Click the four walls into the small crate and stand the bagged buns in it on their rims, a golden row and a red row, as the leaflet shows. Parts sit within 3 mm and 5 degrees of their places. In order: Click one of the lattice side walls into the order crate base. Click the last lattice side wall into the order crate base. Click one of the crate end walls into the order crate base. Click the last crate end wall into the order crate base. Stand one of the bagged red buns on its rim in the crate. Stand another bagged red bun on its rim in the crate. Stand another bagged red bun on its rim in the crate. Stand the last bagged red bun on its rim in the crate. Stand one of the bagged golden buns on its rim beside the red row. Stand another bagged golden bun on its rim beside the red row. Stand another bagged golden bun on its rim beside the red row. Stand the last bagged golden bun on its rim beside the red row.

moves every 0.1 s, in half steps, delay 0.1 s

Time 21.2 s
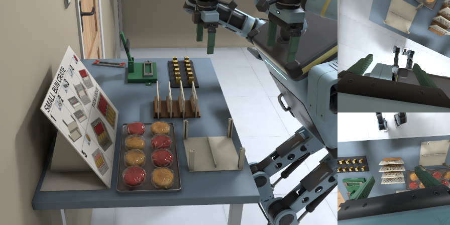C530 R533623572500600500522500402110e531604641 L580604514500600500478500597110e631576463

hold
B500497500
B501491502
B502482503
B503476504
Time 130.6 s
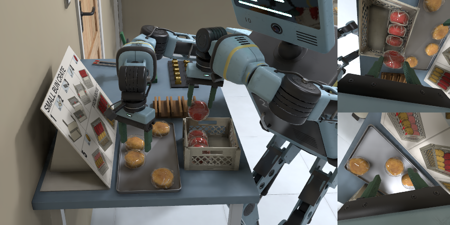C530 R478670493500600500414500551075e488618569 L526653522489599500401489499054e577613461

R496520500500468500500 L504542502
R496526500500468500500 L502538501
R498530499500476500500 L500532500
R501534498500486500500 L500530500
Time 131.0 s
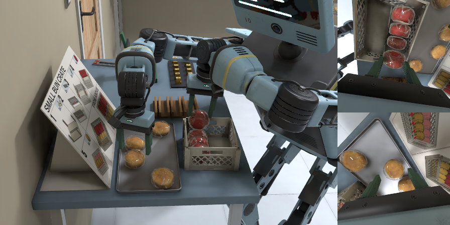C530 R477674493500600500405500531075e487621569 L527662523489599500401489499054e576617459

R503536499 L500528500
R500528500 L499526497
R497516501 L499524497
L499522497
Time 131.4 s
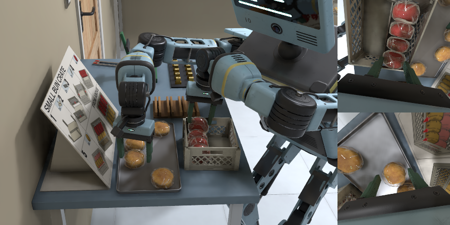C530 R477681492500600500403500525075e487625569 L527668523489599500401489499054e575620459

R500502500 L498520499
L500514500
L502508501
hold
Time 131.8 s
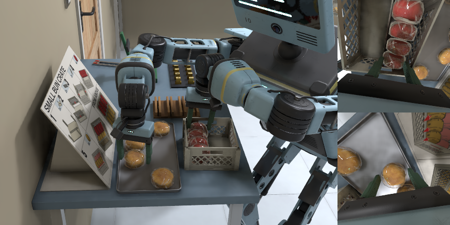C530 R477682492500600500403500525075e486625569 L526672522489599500401489499054e575623458

hold
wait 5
L498502499
hold
L497502501
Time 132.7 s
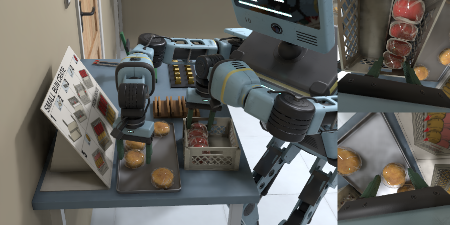C530 R477682492500600500403500525075e486625569 L526673522489599500401489499054e575623458

hold
L500500500
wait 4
L500500500500500500504
hold
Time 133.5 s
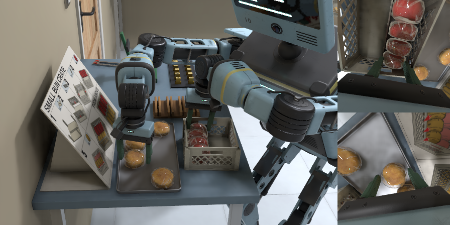C530 R477682492500600500403500525075e486625569 L526673522489599500401489499054e575623458

R500500500500500500497 L500496500
L500490500
R500500500500500500497 L500480500
L500466500
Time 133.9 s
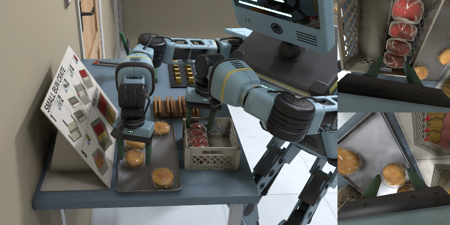C530 R477682492500600500403500525072e486625569 L526672522489599500401489499058e575623458

R500500500500500500497 L501450494500494500500
L504434484504484500500
R500500500500500500497 L511438467513462498509
L518460449520436497500
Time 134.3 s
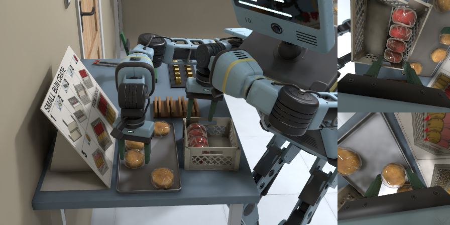C530 R477682493500600500403500525066e486625569 L526662521488599501401489494058e577618458

R500490500500500500497 L522476433525418495500e553496431
R500474500 L521480425528410494500e562498426
R506450501496496500497 L517478430527410492500
R513424505487490500500 L509478444528410485500
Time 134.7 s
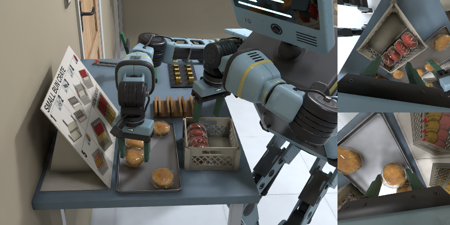C530 R477680493500600500403500525064e487624569 L531654507488599512420498439067e587616444

R526422511475480496500 L502482458527410478500
R540442514464468495500 L494484468527410474500
R546462515455462495500 L489486474528410472500
R550470517452460493500e485522596 L484486478529412470500e516494491
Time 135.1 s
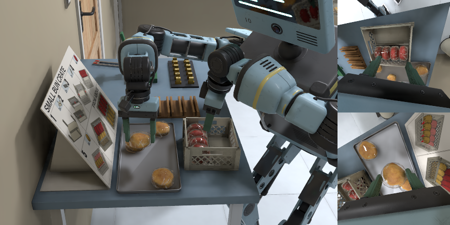C530 R483665494503598483401505510064e485620580 L531650497490596525478522405067e595617436

R551470518452460493500 L480486483528414468500
R555466520452460493500 L476486485529414466500
R557464521452460493500 L474486489529416466500
R557464521455460492500 L472488490532416465500
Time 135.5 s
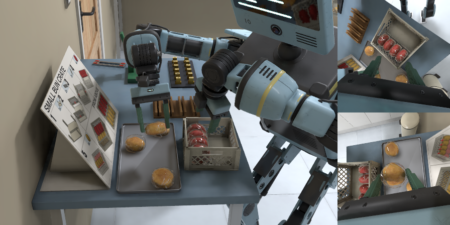C530 R494658498517586452403507478064e483626600 L527647493491591540547539421067e598616435

R551476511461466493500 L469488490532416465500
R539496496473476495500 L467488489532416465500
R525510486486488497500 L467486489532416465500
R515514485 L468486488532418465500
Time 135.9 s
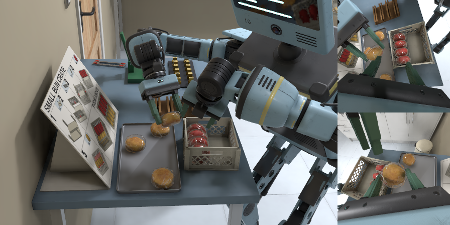C530 R505653501534569436411501454064e483634610 L521644491484583554591533476067e599616434

R507512490498498499500 L471490491528424468500
L471496496525434470500
L471510507520452479500
R500500500 L473528522511472488500e489498508
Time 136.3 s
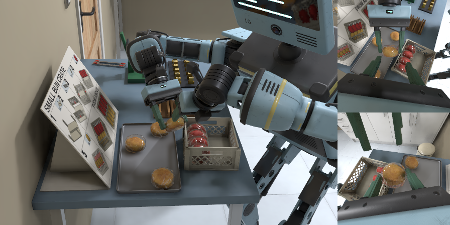C530 R507655498536567435413500451064e483635609 L514642489472576559593507535067e601615433

L477534526505486496500
L482530525
L491524518
hold
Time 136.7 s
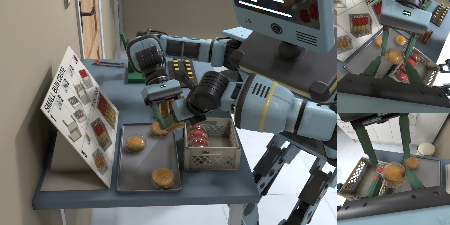C530 R507655498536567435413500451064e483635609 L509648494468574558587500548067e598615434

L499502502
hold
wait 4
L498506504
L498512508
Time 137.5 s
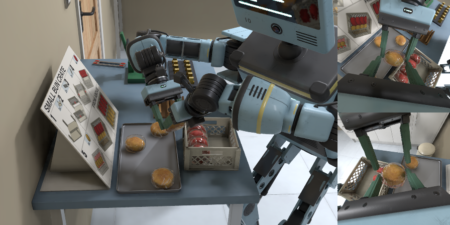C530 R507655498536567435413500452064e483635609 L508650495468574558588500548067e598616435

L497512510
L496508507
hold
hold
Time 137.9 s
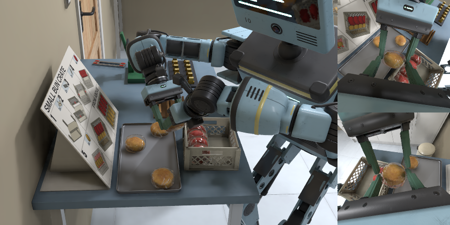C530 R507655498536567435413500452064e483635609 L508652496468574558588500548067e597617435

L501500498500498500497
hold
L500500500500500500497
hold
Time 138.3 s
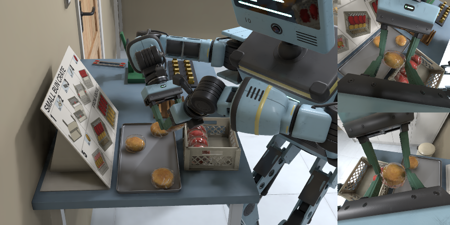C530 R507655498536567435413500452064e483635609 L508652496467574558587500549064e597617435

L500500500500500500497
L500500500
L500500500500500500497
hold
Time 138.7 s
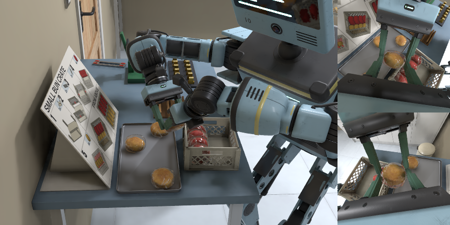C530 R507655498536567435413500452064e483635609 L508652496467574558587500549058e597617435

L498500499500500500497
hold
L500500500500500500497
hold
L500500500500500500497
L498500499
hold
R502500501500500500511
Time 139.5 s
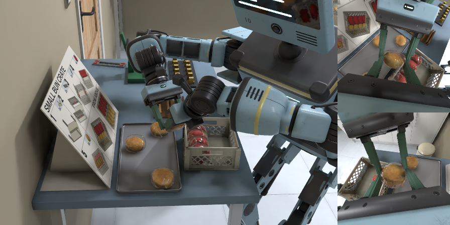C530 R507655498536567435412500452064e483635609 L508652496468574558588500548054e597617435

hold
hold
hold
R499498502 L501498498
R493490510 L506488492
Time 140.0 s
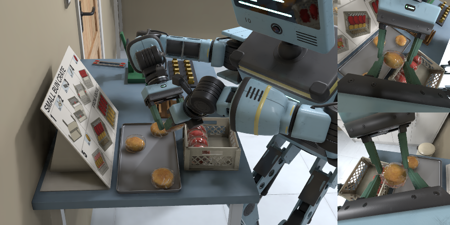C530 R507655498536567435412500452075e483635610 L507652496468574558587500548054e597617435

R487480520502502501500 L513476484499502502500
R478474541509510500500 L520470479492516507500
R473478556519520499500 L526470480485534515500
R475498557530534500500 L528482490477554522500
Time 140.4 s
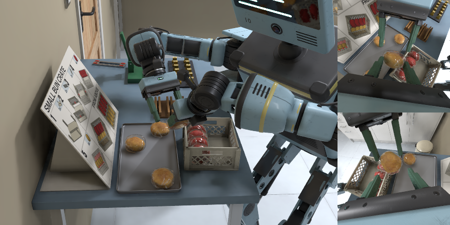C530 R503651505532570436410502457075e484633613 L511647493469576558591506541054e599615434

R481520549538544500500 L530496500471570530500
R486530544544548498500e504468500 L530502502467580532500
R486530544544548498500e503468495 L530502502466582534500
R486526547543550500500 L530500502468582535500
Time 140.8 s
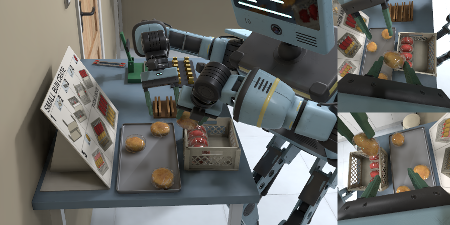C530 R499655516515586452401511490075e485628617 L517646492482583553594530485054e598616435

R488526548543550500500 L529500504469582533500
R490528549544548498500 L530504502470584532500
R492526550544548498500 L530502502472586531500e494494506
R493528548541546499500 L530500502476588528500e494494506
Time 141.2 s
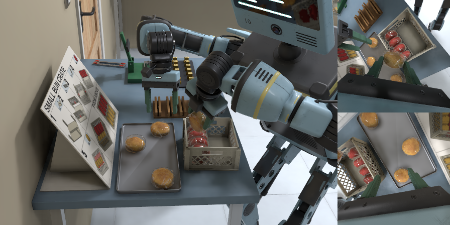C530 R497661527502598479405509530075e485623614 L524646493490590542556540427054e596616436

R496532541536538501500 L530500502477590526500
R497536523522524501500 L528502503479590523500
R499534506 L528500503482592517500
R499520502503502499500 L529500504484592514500
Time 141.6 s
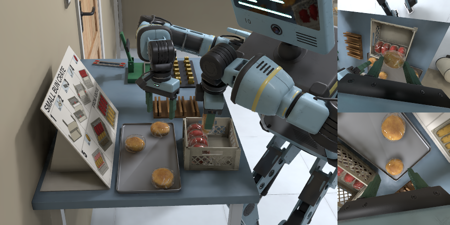C530 R496668533500600500415500553075e485621610 L530646493497595530489530405054e595616437

L532500503485594512500
L533500502484594509500e492492511
Re501496503 L531500501485594508500e501468512
R500500500 L529500502486590506500e510456512
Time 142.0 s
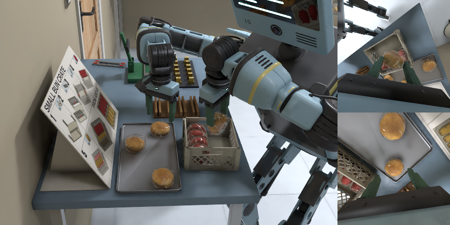C530 R496670534500600501415500553075e484622609 L537646494506598517427516434054e592616439

L524500501487584507500e504470509
L518510500489572503500e500490504
L512518499492556502500e503486504
L507528499496538500500e502494501
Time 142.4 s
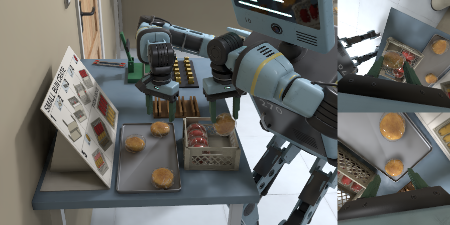C530 R496669534500600500415500553075e485622610 L542648494508600503402508485054e593610441

L503528499498522499500
L500518500499510497500
L500506500
hold
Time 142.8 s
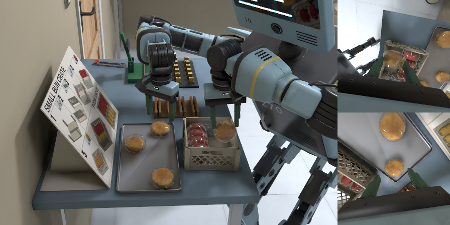C530 R496670534500600500415500553075e485621610 L543652494509600500400509500054e593610441

L500500500
hold
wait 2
R500514500500504500500 L497514501
R500528500500508500500 L496530500
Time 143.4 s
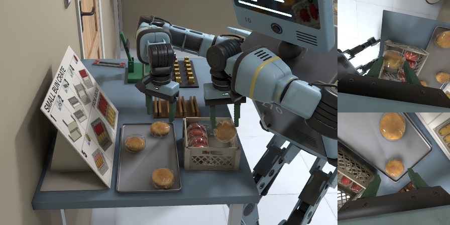C530 R496670534500600500416500554075e485621610 L542653494509600500400509499054e593610441

R497536501500508500500 L495542502
R497540501500506500500 L495546502
R500538500 L497546501
R501534498 L500542500
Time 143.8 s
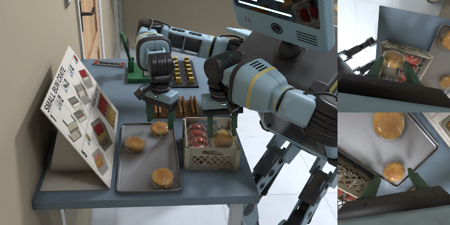C530 R495678534500600501419500558075e484625610 L541662494509600500400509499054e591615441

R500524500 L503538499
R499514502 L504536500
R499506502 L504528500
L504520500
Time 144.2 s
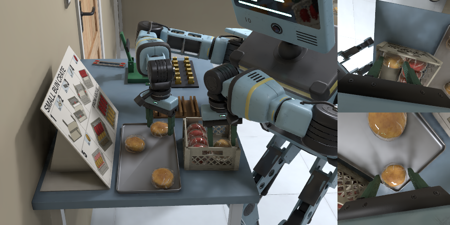C530 R495683534500600500418500558075e484627610 L542670494509600500400509500054e591619439

L500514500
L500510500
L500506500
hold
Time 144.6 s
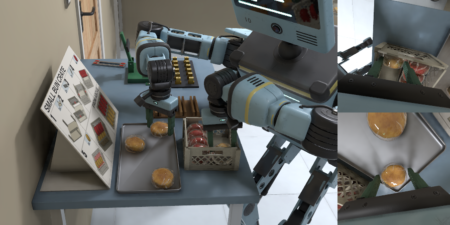C530 R495683534500600500418500558075e484627610 L542673494509600500400509499054e591621439

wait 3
L500500500
hold
hold
L500500500499500502504
hold
R500500500500500500497 L500496500
L500492500
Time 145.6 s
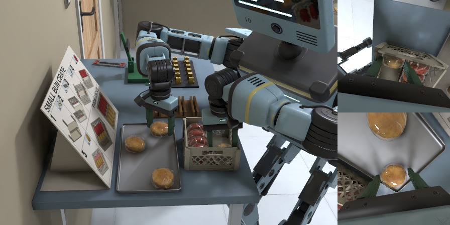C530 R495683534500600500418500558075e484627610 L542673494508600500400508499058e591621439

L500480500
R500500500500500500497 L500466500e505478503
Re502496501 L498450499503494499500e506468506
R500500500500500500497 L495434497504482497500
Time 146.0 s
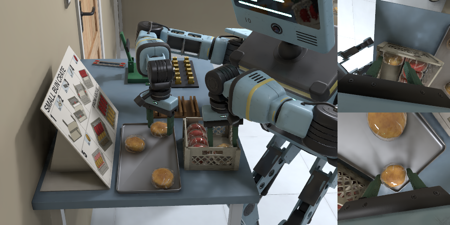C530 R495683534500600500418500558069e484627610 L542669494508600500400508499058e591619439

L488438496506462497509
R500500500500500500497 L484464496509436496500
R500492500 L480482496513418493500
R502474501500500500497 L475484496513408493500
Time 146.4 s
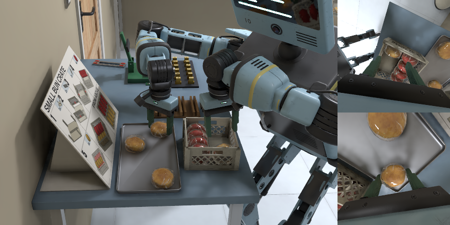C530 R495683534500600500418500558064e484627610 L540657493510599507405511471067e593613440

R503452495496496500500 L472484497513406493500e514486494
R502428483488486501497 L474484498514406491500e517482493
R506428472479474500500 L474484498515406490500
R510446460468462501500 L472484497515406488500
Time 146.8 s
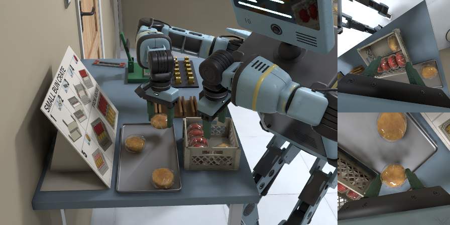C530 R496673532500600496416502554064e484623611 L534654493505597523447522418067e596611438

R510464451462456503497 L472486497516406483500
R511472449461452502500 L472486494517408480500
R512474447459450501500 L471484491521408477500e512486499
R514472448458452503500e502516517 L472484492523410474500e512484499
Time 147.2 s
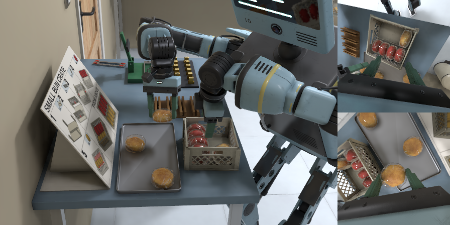C530 R498663522504596471403511523064e485624614 L528651492496594535515535408067e598609437

R515470451458452503500 L472482492524412472500
R517470450458450503500 L473482495528414469500
R516472452459452501500 L473484495529416466500
R515472454459454501500 L472482494532416465500
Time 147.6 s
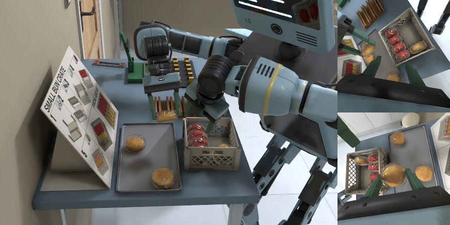C530 R501657511518583447402510482064e485629616 L522647490488588547575539447067e601606437

R518482457466460500500 L473482495532418465500
R519500460477474501500 L474482493534420466500
R518510466488486501500 L473486495530426468500e513482500
R512512477 L475494500526436473500e509480505
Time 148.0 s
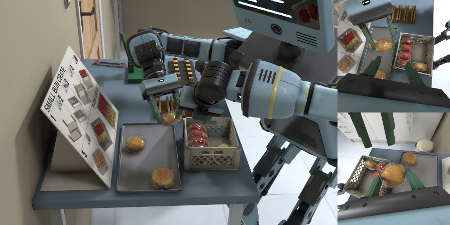C530 R505653502534568435411501454064e483634612 L516643489478579557597520511067e603604436

R508508489 L476510512519454481500e501490507
L477530522511472488500
R500500500 L481536528506486494500
L484532526
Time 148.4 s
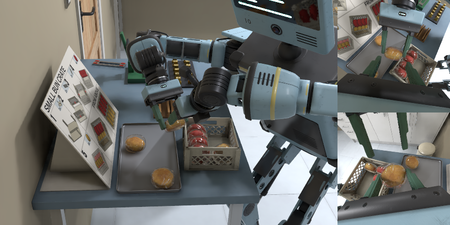C530 R507655498536567435412500452064e483635609 L511645491469575558588501547067e602602438

L491524518
hold
L499502502
hold
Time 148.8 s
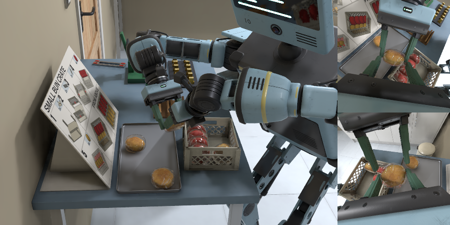C530 R507655498536567435412500452064e483635609 L509650495468575558587499549067e599604439

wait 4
L498506504
L498512508501502498500
L497512510
L496508507
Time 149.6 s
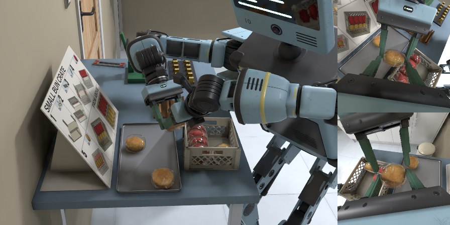C530 R507655498536567435412500452064e483635609 L508651496469575559588499548067e599604440

R500500500
hold
L502500501500500500497
hold
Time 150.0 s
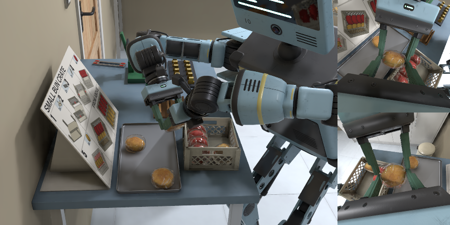C530 R507655498536567435412500452064e483635609 L508652497469575559588499548067e598605440

L500500500500500500497
hold
L500500500500500500497
L500500500
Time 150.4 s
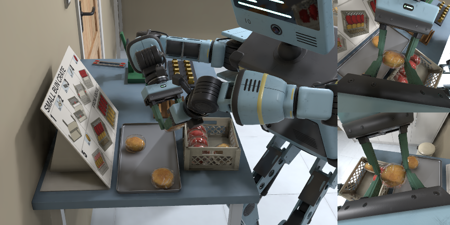C530 R507655498536567435412500452064e483635609 L508652497469575559588499548061e598605440

L500500500500500500497
hold
L502500501500500500497
hold
L502500501500500500497
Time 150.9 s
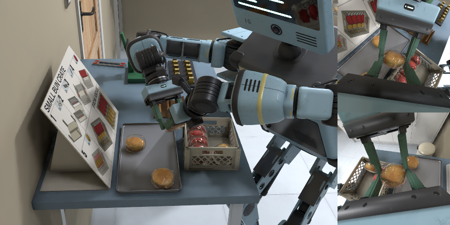C530 R507655499536567435413500452064e483635609 L508652497469575559588499548055e598605440

hold
L500500500500500500497
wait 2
R500500500500500500511
hold
R500500500
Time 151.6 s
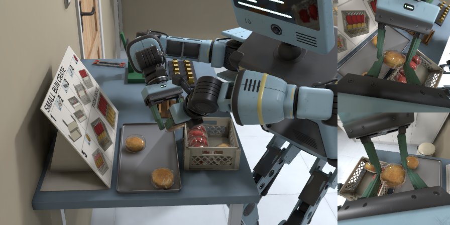C530 R507655499536567435413500451075e483635609 L508652497469575559588499548055e598605440

hold
R499498502 L501498498
R494490511e502490513 L505488491
R486480522500502500500 L509476482499504502500
R466472539507510499500 L520468479496518507500
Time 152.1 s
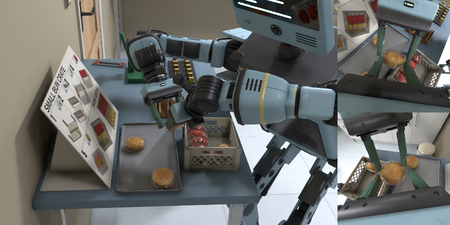C530 R506654500536567435412500452075e483634610 L509651496469575559588499548055e599604440

R445472552518520500500 L529468484491536513500
R425494556530534500500 L533482493483556523500
R418518552538544500500 L536496505478572529500
R423530543544548498500 L536502510476580533500
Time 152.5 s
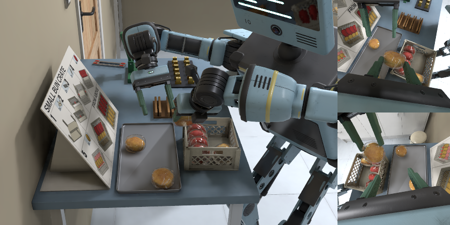C530 R493651511524577441405507470075e485631617 L515645493478577560598515516055e601605437

R432530534546550499500e499470481 L537502511475584534500
R446530521545550501500 L538502509475586534500
R460528508545550501500 L536502508475586534500
R474530493546550499500 L535504507476584533500
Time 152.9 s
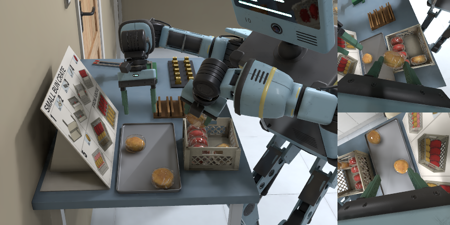C530 R479657518507593464401512510075e485625613 L523646495494584554580536452055e598608438

R485530481543548500500 L535502507476584533500
R493532476540544501500 L535502507476586533500
R495534479536540501500 L533500506476588533500e498490508
R498536487522524501500e503494452 L530500507480588530500e499490506
